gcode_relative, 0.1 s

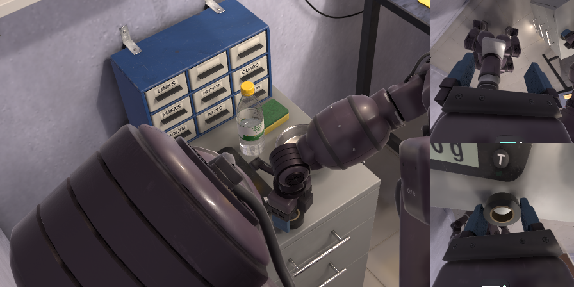R 369 -465 634, 0 -1 -100, -42 -91 1, 61. L 388 -29 1053, 0 0 -100, 0 -100 0, 94. Camera 265 300 1759, 21 -63 -75, -97 -20 -10

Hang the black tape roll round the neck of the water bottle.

T1 G91 G1 X0.1 Y0.5 Z19.8 A0.0 B0.0 C0.0 S49.8
